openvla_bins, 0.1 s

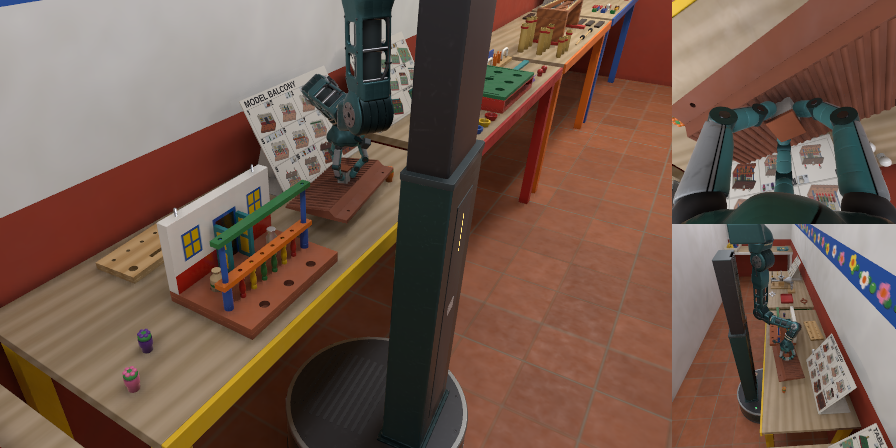R 24 -138 1494, 0 85 53, -100 3 -6, 25, tips 0 -19 151, 18 10 150, -20 11 151. Base. Camera 774, 0 -85 -53

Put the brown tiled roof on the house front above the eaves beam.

124 122 124 127 117 121 18 128 128 128 128 128 128 128 128 129 128 128 128
